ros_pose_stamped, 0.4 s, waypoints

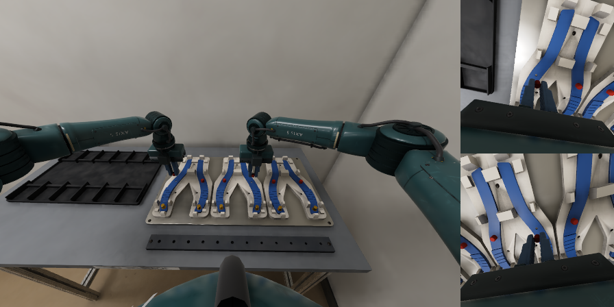R 533 -82 941, 0 0 -100, -1 -100 0, 12. L 537 226 941, 0 1 -100, 0 -100 -1, 12. Base. Camera 116 1 1367, 79 1 -62, 1 -100 0
right_pose: {position: {x: 0.5335, y: -0.0825, z: 0.9407}, orientation: {x: 1.000, y: -0.005, z: -0.002, w: 0.000}}
right_gripper: {position: 0.0121}
left_pose: {position: {x: 0.5375, y: 0.2257, z: 0.9408}, orientation: {x: -1.000, y: -0.001, z: 0.001, w: 0.004}}
left_gripper: {position: 0.0120}
base: {forward: 0.0000, left: 0.0000, turn_left: 0.000}

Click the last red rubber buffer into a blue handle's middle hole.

right_pose: {position: {x: 0.5370, y: -0.0811, z: 0.9405}, orientation: {x: 1.000, y: -0.003, z: 0.004, w: 0.002}}
right_gripper: {position: 0.0074}
left_pose: {position: {x: 0.5403, y: 0.2299, z: 0.9409}, orientation: {x: -1.000, y: 0.002, z: -0.003, w: 0.006}}
left_gripper: {position: 0.0071}
base: {forward: 0.0003, left: 0.0003, turn_left: 0.000}
